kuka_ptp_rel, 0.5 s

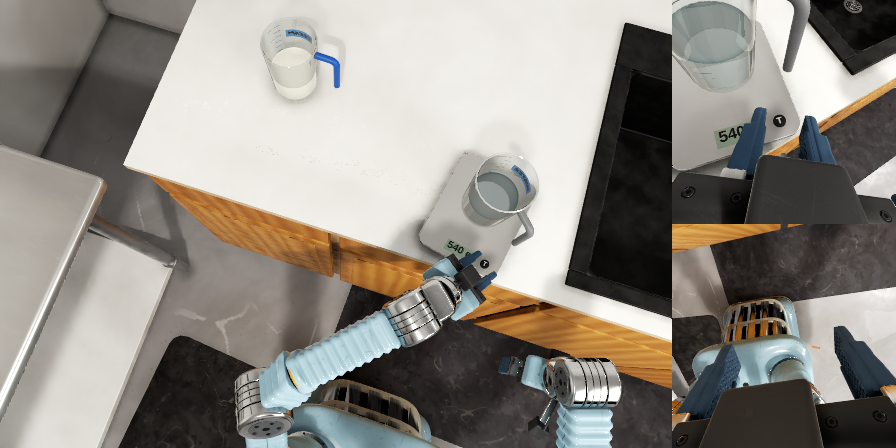R joints -22 10 2 68 -20 110 18, 424 -202 933, 0 0 -100, 0 -100 0, 94. L joints -11 26 44 62 -39 62 8, 573 -47 1002, 61 -49 -63, -62 -78 0, 35. Torso joints 254. Camera 358 150 1950, 22 8 -97, 31 -95 -1

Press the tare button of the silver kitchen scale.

L: PTP_REL {A1 0.73, A2 -1.16, A3 0.34, A4 0.60, A5 0.82, A6 0.29, A7 -0.30}
L: GRIP(93.6)
